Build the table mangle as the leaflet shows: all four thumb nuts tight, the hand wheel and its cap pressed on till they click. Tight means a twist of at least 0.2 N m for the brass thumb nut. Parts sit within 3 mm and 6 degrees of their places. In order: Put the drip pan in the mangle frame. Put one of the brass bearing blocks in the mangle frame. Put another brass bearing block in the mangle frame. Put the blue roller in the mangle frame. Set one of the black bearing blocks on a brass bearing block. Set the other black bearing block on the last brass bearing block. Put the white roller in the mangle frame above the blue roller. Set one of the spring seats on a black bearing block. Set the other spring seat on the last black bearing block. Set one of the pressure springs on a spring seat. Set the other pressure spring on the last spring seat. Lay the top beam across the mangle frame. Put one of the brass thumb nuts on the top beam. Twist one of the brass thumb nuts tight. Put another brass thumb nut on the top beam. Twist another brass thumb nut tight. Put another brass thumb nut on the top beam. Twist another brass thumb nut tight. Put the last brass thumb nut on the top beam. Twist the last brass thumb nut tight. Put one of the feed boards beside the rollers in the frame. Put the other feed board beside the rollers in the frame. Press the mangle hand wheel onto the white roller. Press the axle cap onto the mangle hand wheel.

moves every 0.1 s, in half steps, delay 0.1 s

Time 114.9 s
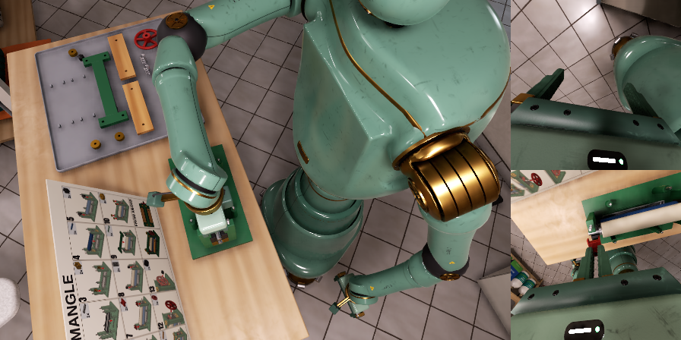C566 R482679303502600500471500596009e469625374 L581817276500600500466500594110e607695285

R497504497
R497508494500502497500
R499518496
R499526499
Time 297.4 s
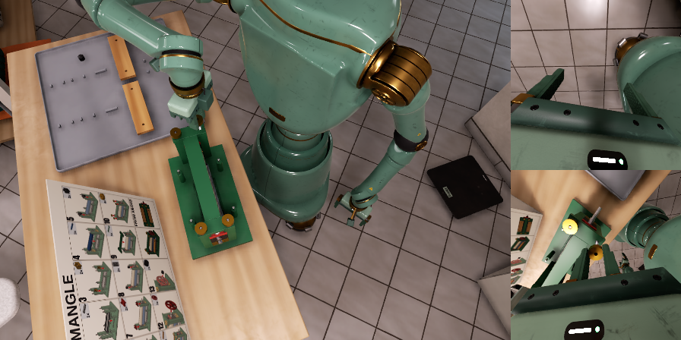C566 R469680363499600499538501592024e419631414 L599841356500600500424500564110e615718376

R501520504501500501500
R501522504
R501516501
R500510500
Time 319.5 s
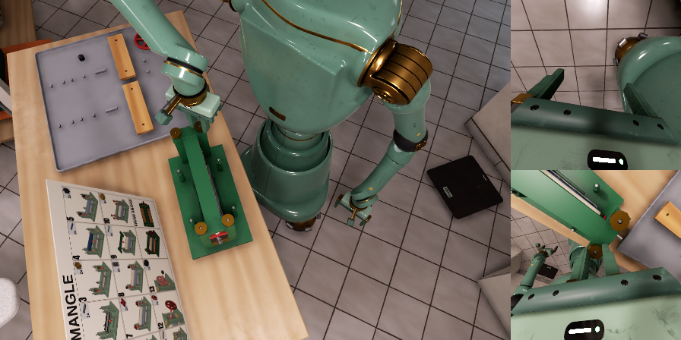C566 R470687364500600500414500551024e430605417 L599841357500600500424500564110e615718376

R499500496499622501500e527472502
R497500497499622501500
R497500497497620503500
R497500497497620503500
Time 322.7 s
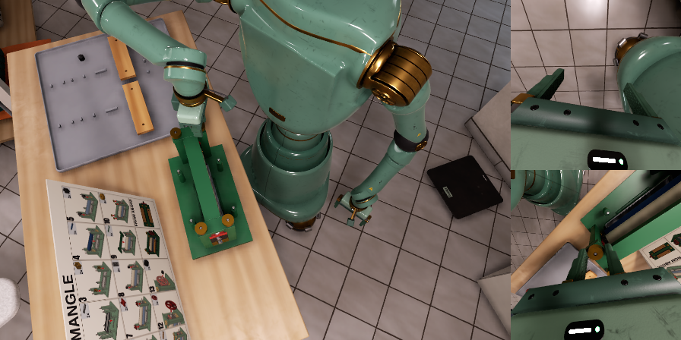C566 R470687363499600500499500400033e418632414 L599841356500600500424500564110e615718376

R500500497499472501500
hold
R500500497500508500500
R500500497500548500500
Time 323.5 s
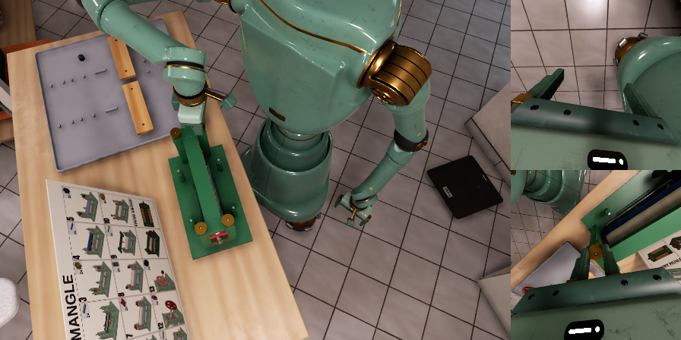C566 R470687363499600499482499402024e419630414 L599841357500600500424500564110e615718376

R500500500497616500500
R500500500497616500500
R500500500499616501500
R500500500500612500500
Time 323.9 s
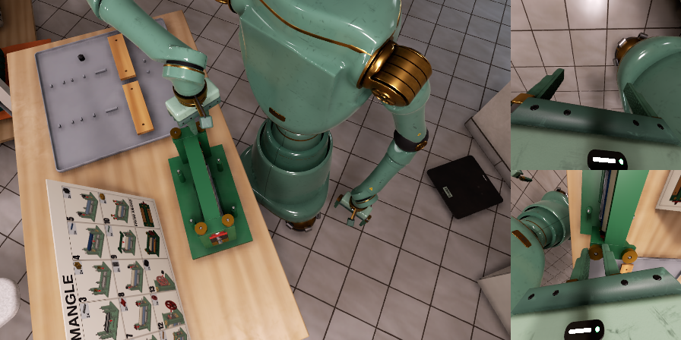C566 R470687363499600499415499447024e421621416 L599841356500600500424500564110e615718376

R500500500500612500500
R500500500499612501500
R500500500499612501500
R500500500497614500500
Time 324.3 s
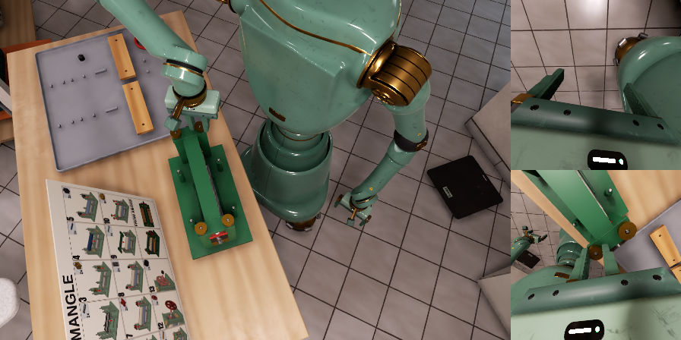C566 R469687363499600499401499515024e426611417 L599841356500600500424500564110e615718376

R500500500497612500500
R501500499497612500500
R501500499499612501500
R501500499497614500500
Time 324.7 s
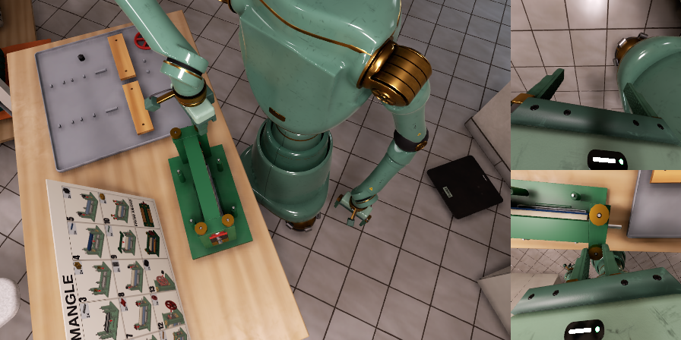C566 R469687363499600499451500587024e433601417 L599841356500600500424500564110e615718376

R501500499497606500500
R501500499497568500500
hold
R501500499500506500500
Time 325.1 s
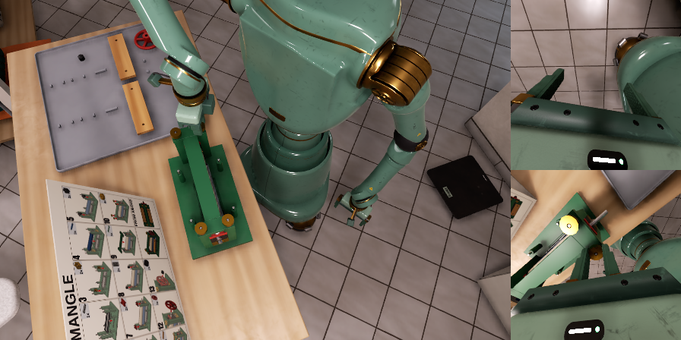C566 R469687363499600499515501599024e441594417 L599841356500600500424500564110e615718376

hold
hold
R501500499500502500514
R501500499500502500511
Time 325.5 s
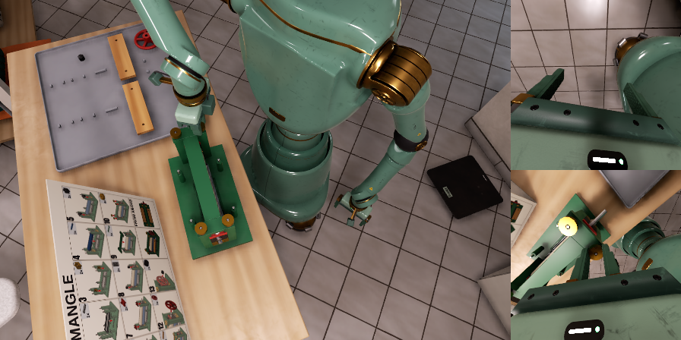C566 R469687363499600499519501598025e441593417 L599841356500600500424500564110e616718376

hold
hold
R500498500
R500490500500500500507
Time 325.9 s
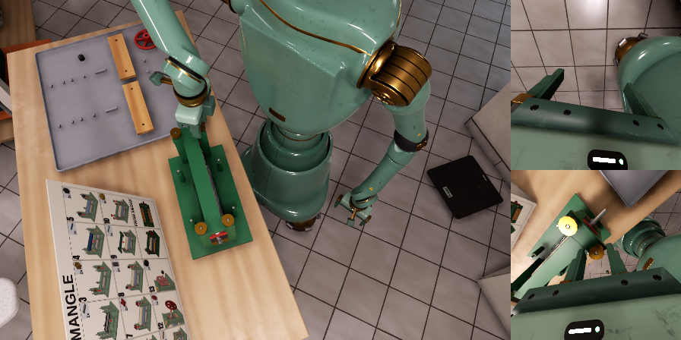C566 R470687363499600499520501598038e442593417 L599841356500600500424500564110e616718376

R500482500
R500470500e490500515
R497462503500496500500e478506521
R478458518500482500500
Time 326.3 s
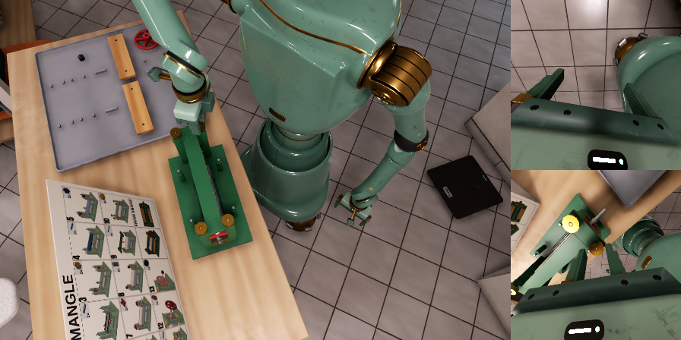C566 R470683363499600499520501598035e441593419 L599841356500600500424500564110e616718376

R457460533500464503522e450516558
R441478545500446503500
R434502549501436504500
R434518549503430506500
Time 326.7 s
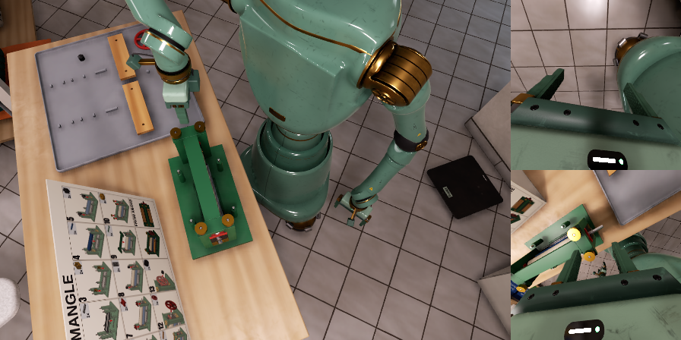C566 R460677370498600498491502600057e432596430 L599841356500600500424500564110e615718376

R436524546501430507500
R439528544501430507500
R442530544504430507500
R444532542504430507500
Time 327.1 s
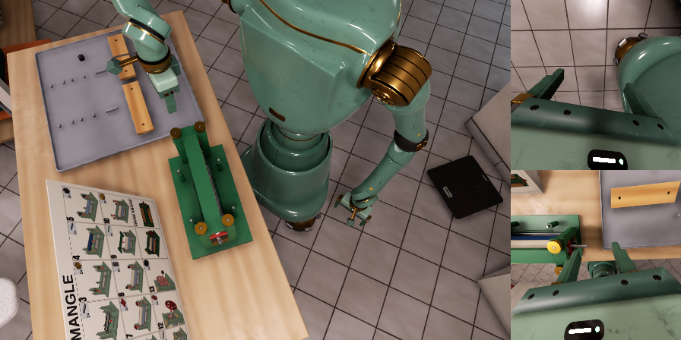C566 R449681379495600497450500587057e420608443 L599841356500600500424500564110e615718376

R444532542504428507500
R445534541505430509500
R445536541505430509500
R444540539507430507500
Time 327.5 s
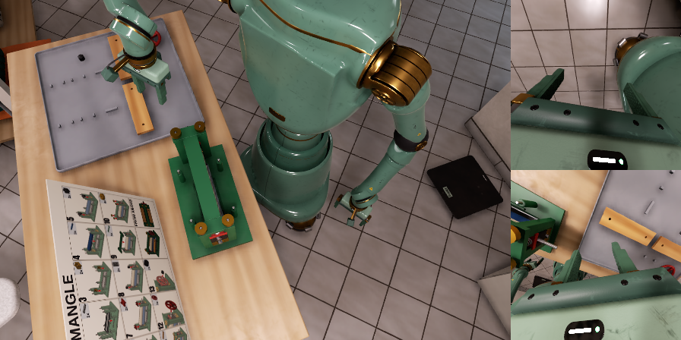C566 R436689388491599496411494546057e414620455 L599841356500600500424500564110e616718376

R444542542507430507500
R444546542505432509500
R444550542507432510500
R444556539508436509500
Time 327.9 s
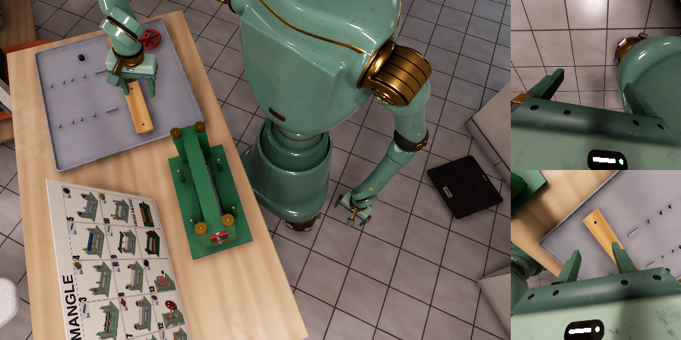C566 R425697396488599495401489503057e412633468 L599841356500600500424500564110e616718376

R449558537507444507500
R464552526504464504500
R480540516501484504500
R493522507
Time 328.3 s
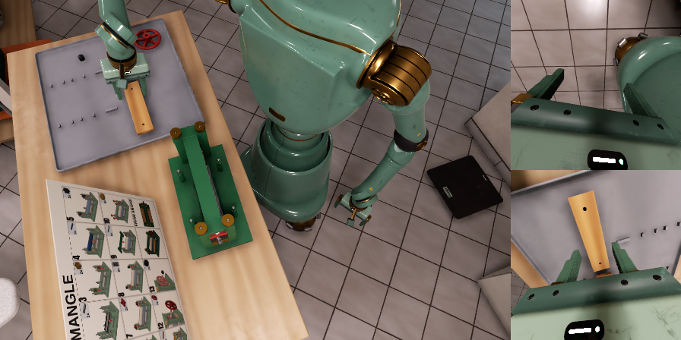C566 R415709404486599494408485464057e414643478 L599841356500600500424500564110e615718376

R499508501500498500500
R500500500
R500500500500500500500
hold
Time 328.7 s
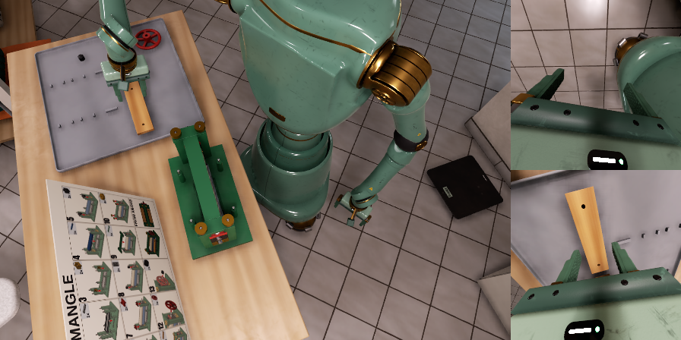C566 R414711405485599494409484463057e414644478 L599841356500600500424500564110e616718376

R500510500
R499524499499502499500
R501538499
R500546500
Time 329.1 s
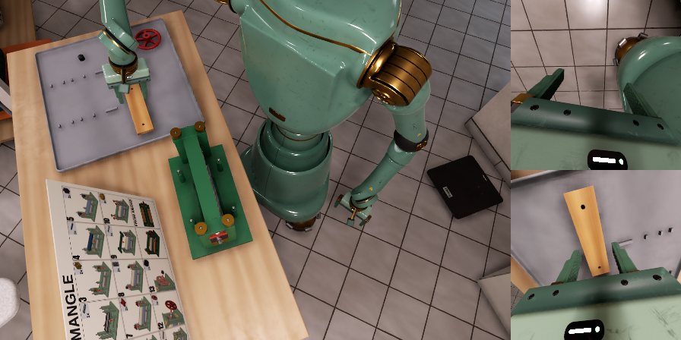C566 R414715404486599494408484463057e414645478 L599841356500600500424500564110e615718376

R500544500
R500536500
R501526501e497500494
R501518501
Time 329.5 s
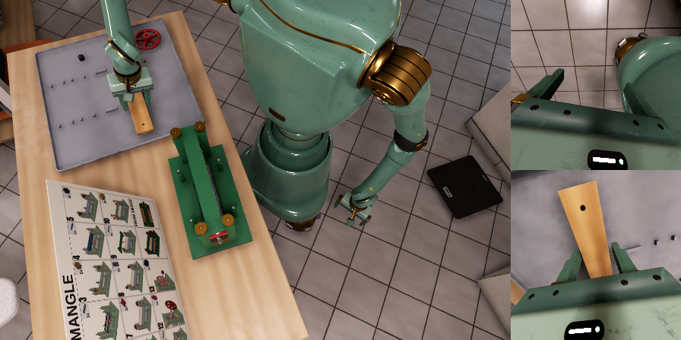C566 R414723404486599494408485464057e413647476 L599841356500600500424500564110e615718376

R500508500
hold
R500500500
hold
R500500500500500500493
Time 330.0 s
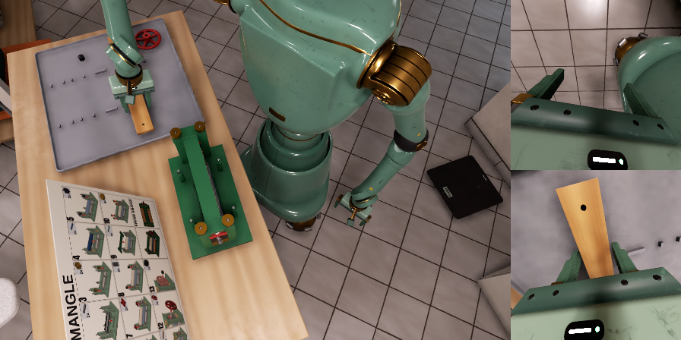C566 R414725404486599494408484464057e413647475 L599841356500600500424500564110e615718376

hold
R500498500500500500493
hold
R500498500499500501493
R501490501
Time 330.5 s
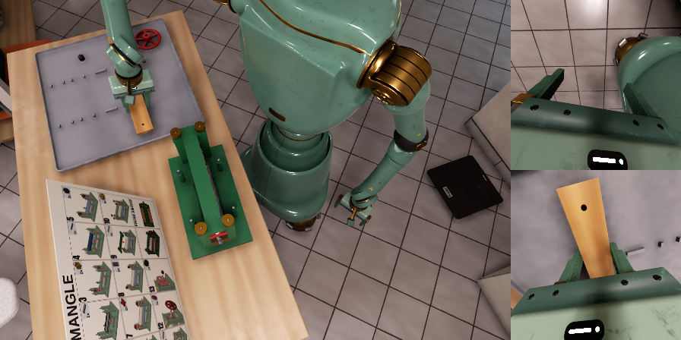C566 R414725404486599494408485463050e413647475 L599841356500600500424500564110e615718376

R501480501
R500466500
R501454499
R500444500
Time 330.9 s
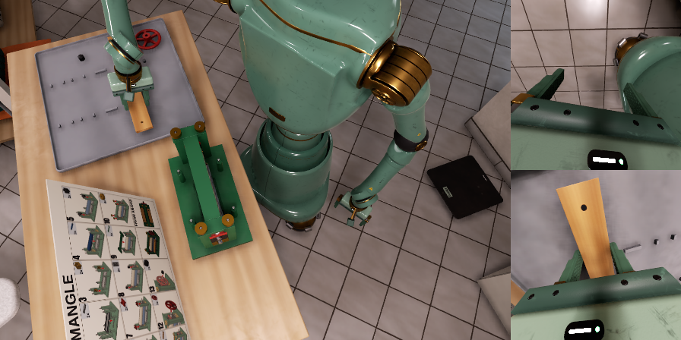C566 R414721404485599493408484464050e413646477 L599841356500600500424500564110e615718376

R500440500
R500460500
hold
R500498500
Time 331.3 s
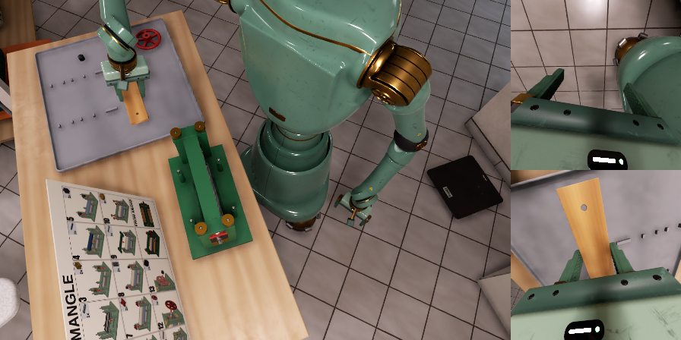C566 R414711404485599493408484464050e414644479 L599841356500600500424500564110e615718376

hold
R501494501
R507474504
R513448507
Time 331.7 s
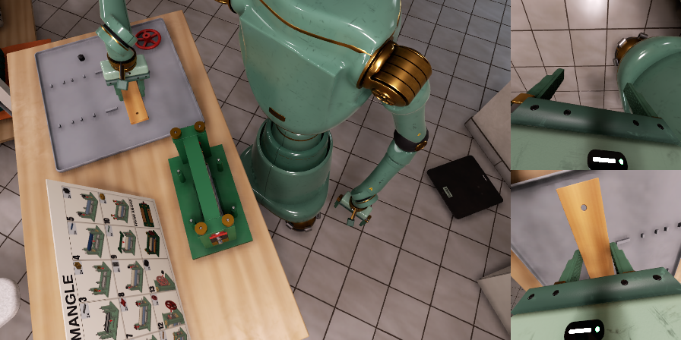C566 R414710405485599493408484464050e414644479 L599841356500600500424500564110e615718376

R527422508
R541404505
R555396497e502448482
R567396486503502500500e497430465
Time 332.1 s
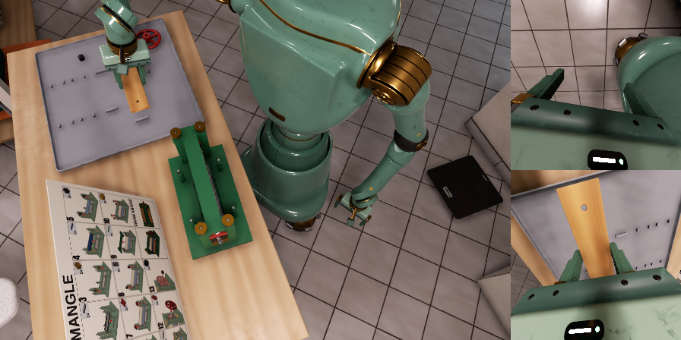C566 R419696406485599493408483464050e416641481 L599841356500600500424500564110e615718376

R577402474
R587414464501502501500
R593426453
R598438446500502500500
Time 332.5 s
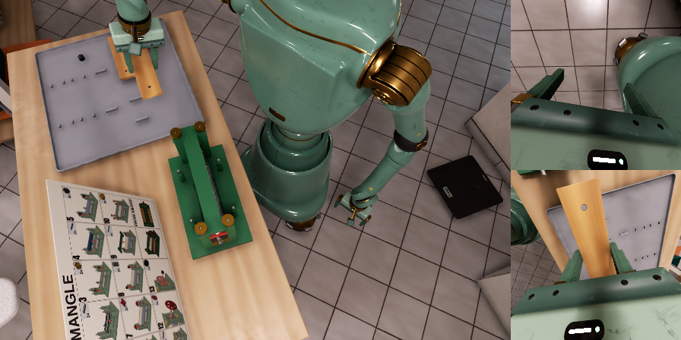C566 R434676401484598494408482465050e415625471 L599841356500600500424500564110e615718376

R602450436500504500500
R605462431
R604476424497502500500
R601488421497502500500
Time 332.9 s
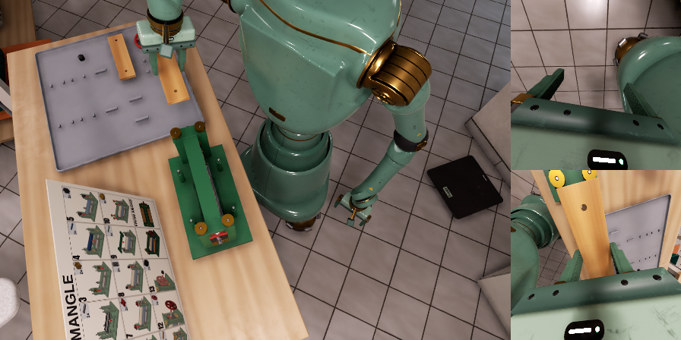C566 R455665388482598495408481466050e422605449 L599841356500600500424500564110e615718376

R599502418
R594514414499502501500
R590528409499504501500
R583542408
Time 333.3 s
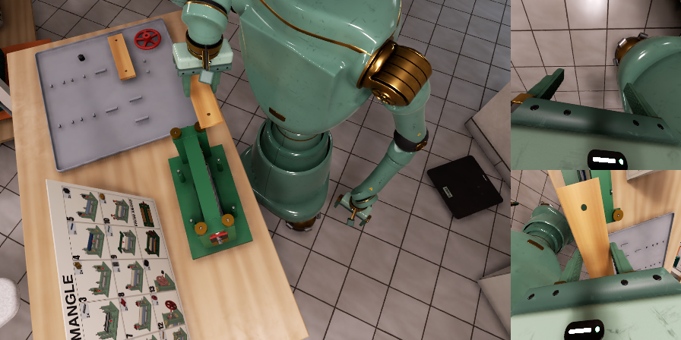C566 R474665371481598495407480468050e435596424 L599841356500600500424500564110e615718376

R569560410497502500500
R555574412
R536590419497502500500
R520600426
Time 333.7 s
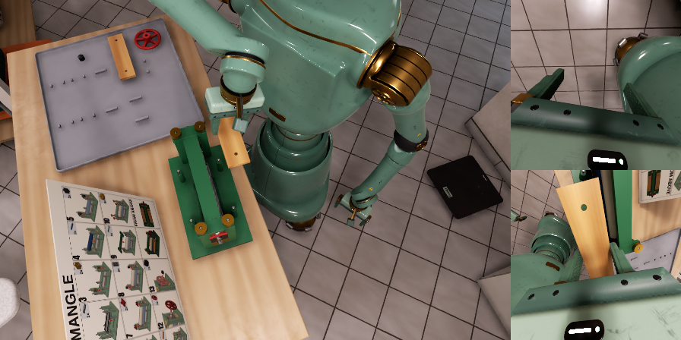C566 R489676352480598495407479470050e448600401 L599841356500600500424500564110e615718376

R503600439
R490590454
R485574470
R485556481497500500500
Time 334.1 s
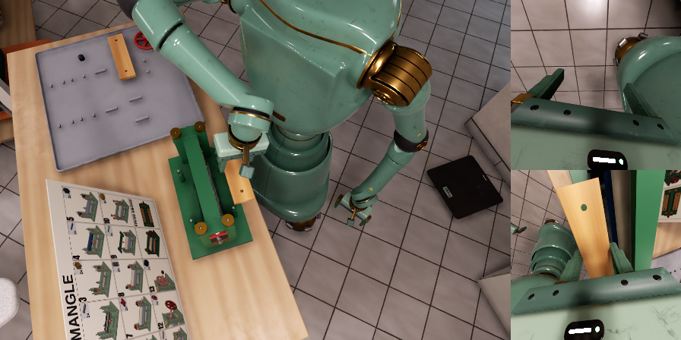C566 R490696339480598495407479471050e452614387 L599841356500600500424500564110e615718376

R490530490
R497510497
hold
hold
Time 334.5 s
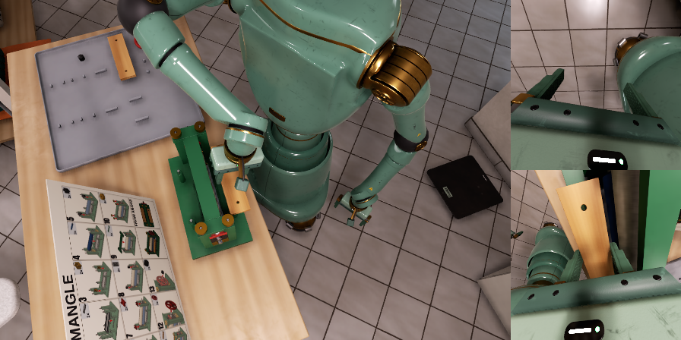C566 R488703336480598494407479471050e451620385 L599841356500600500424500564110e615718376

hold
hold
hold
R500498503
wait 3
R493512498499500499500
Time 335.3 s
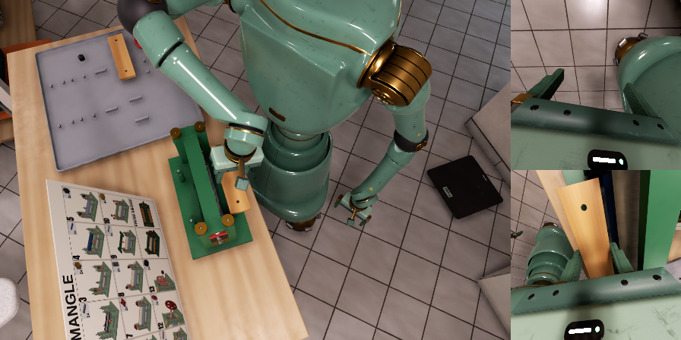C566 R488703336480598494407479471050e451620385 L599841356500600500424500564110e615718376

R486524497
R485524495
R490516495
R496510498
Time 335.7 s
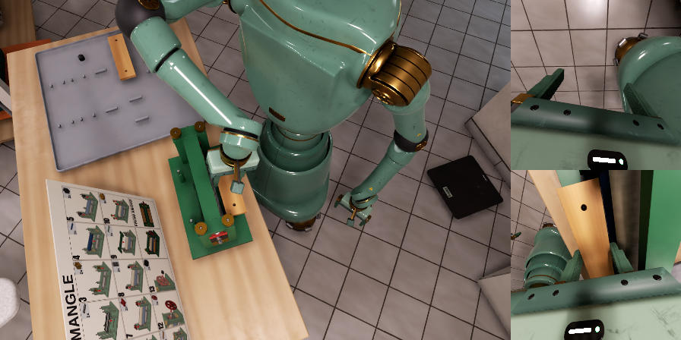C566 R485707336480598494407479471050e449622385 L599841356500600500424500564110e615718376

R499508501
R499508501
R501510501
R501512501
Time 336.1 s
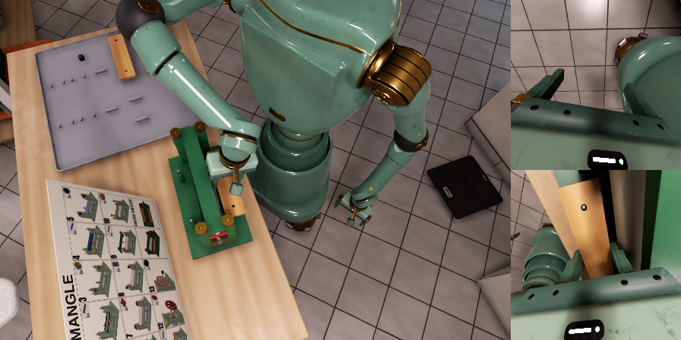C566 R485710335480598493407479471050e449624385 L599841356500600500424500564110e615718376

R501512501
R501508501499500499500
hold
R501500501
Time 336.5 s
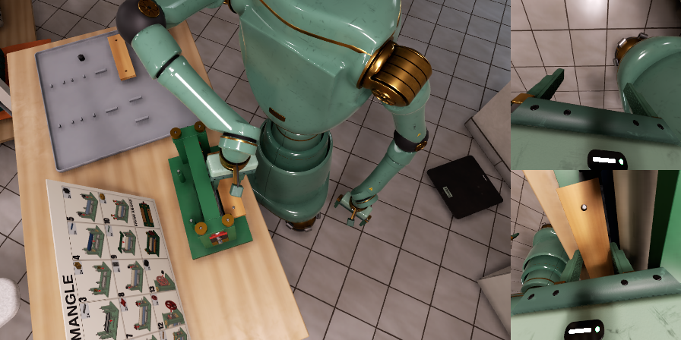C566 R485712335480598493407479471050e449625384 L599841356500600500424500564110e615718376

hold
R501500501500500500515
R501500501500500500505
hold
hold
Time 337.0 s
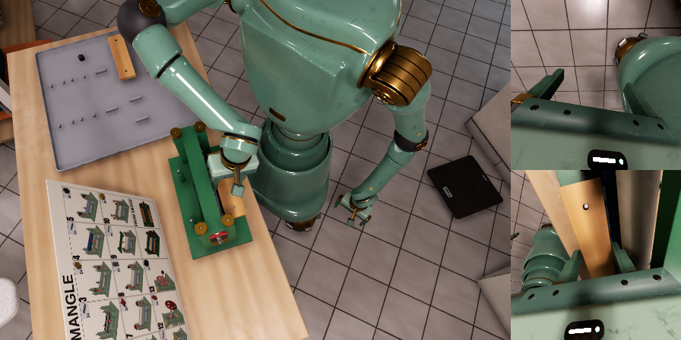C566 R485712336480598493407479471055e449625384 L599841356500600500424500564110e615718376

hold
hold
R503498500
R504486502
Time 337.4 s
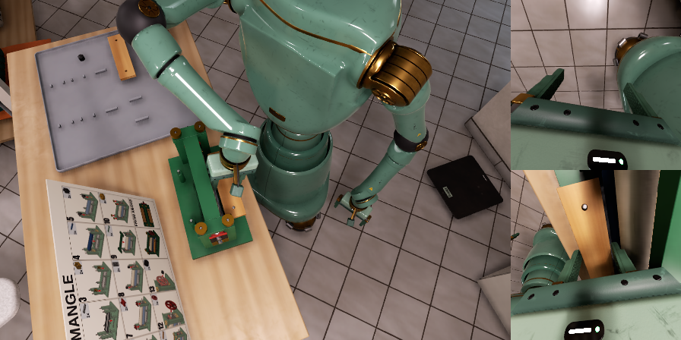C566 R485712336481598493407479471055e449625384 L599841356500600500424500564110e615718376

R510470505
R525448509
R535428514
R519406515500502500500
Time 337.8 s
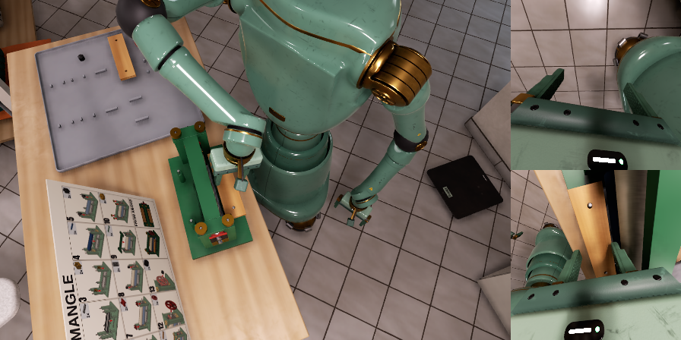C566 R487706336481598493407479471055e450621385 L599841356500600500424500564110e615718376

R490396515499508499505
R453398526494526497500
R425408538492542494497
R402430548490554493500
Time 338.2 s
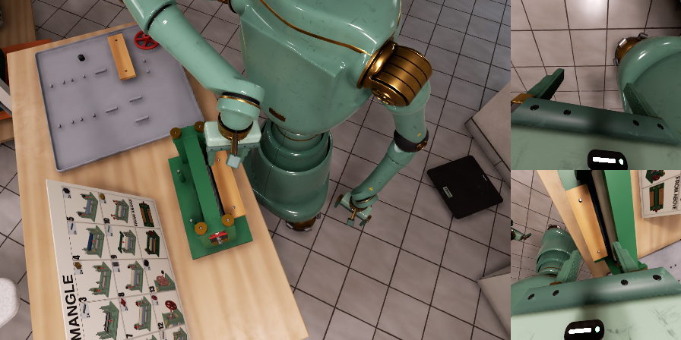C566 R484684341481598492404480483058e449608393 L599841356500600500424500564110e615718376

R390450555489562494500
R382470559489566494500
R381484560489568491500
R379498562489570491500
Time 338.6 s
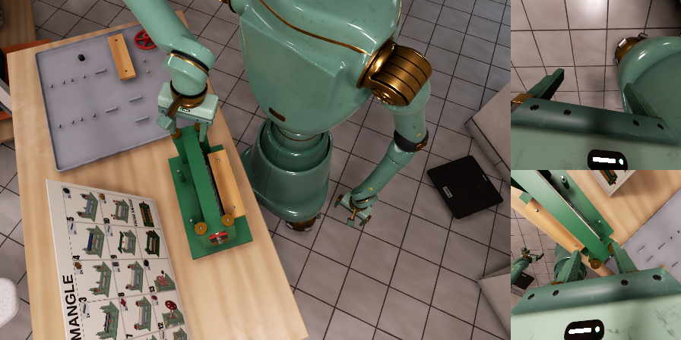C566 R462674353483598491405486527057e437599414 L599841356500600500424500564110e615718376

R379506562489572491500e442518599
R381512560489572491500e441534595
R382516559489572491500e439552593
R385522559489572491500e442568590
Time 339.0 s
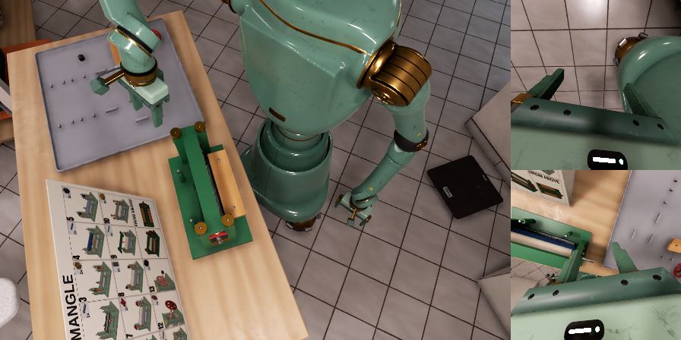C566 R438675365485598490429497570057e425603435 L599841356500600500424500564110e616718376

R384530560489572491500e452574586
R382534559489572491500e462576582
R382536559490572490500e475566576
R382540559492572491500e481568567
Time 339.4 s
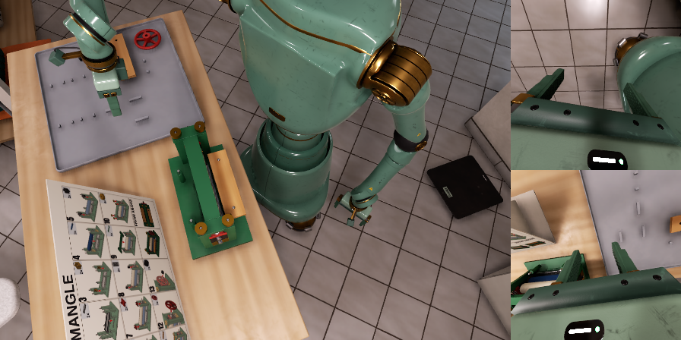C566 R414681378488599489473508596057e415617453 L599841356500600500424500564110e615718376

R385544559492570491500
R387550558492568491500e492560549
R387554558492566491500e495552538
R389560558495562491500e496544528
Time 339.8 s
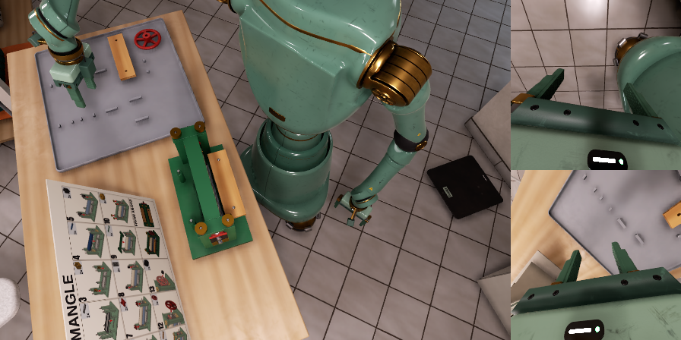C566 R391690390490599488522514597057e412630466 L599841356500600500424500564110e615718376

R395564555493556493500
R408566548495548494500
R424566539496536496500
R448558527499520499500
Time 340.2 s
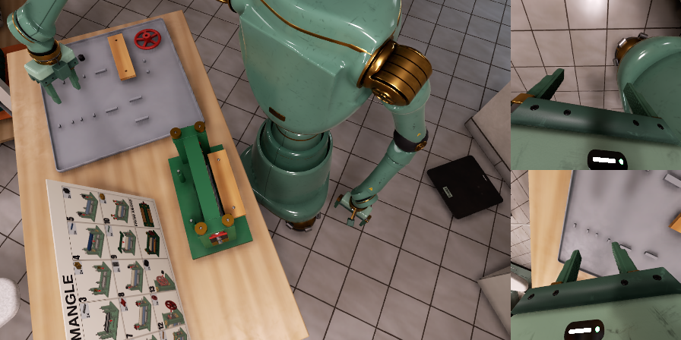C566 R371703400491599487556516581057e412638470 L599841356500600500424500564110e615718376

R471546516
R488526508
hold
R500502503
